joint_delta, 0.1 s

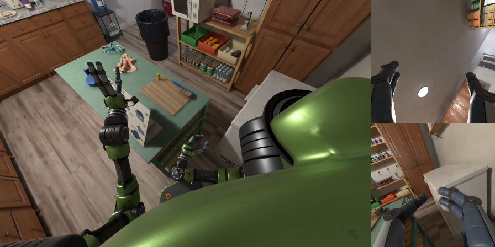R joints -59 -24 107 -95 -102 -160, 293 -251 136, 16 -98 -7, -96 -14 -25, 22, tips 0 -20 145, 12 19 146, -12 19 147. L joints -19 0 135 1 -35 -1, 555 45 535, 61 -23 76, 72 -26 -65, 126, tips 0 75 145, 12 -74 147, -12 -74 147. Torso joints 689. Base. Camera 90 -35 818, 45 -21 -87, -43 -90 0

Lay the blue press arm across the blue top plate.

R507496502502507504499t500500500i500499500m500500500 L493504495489499505500i500500500m500500500 B507490500
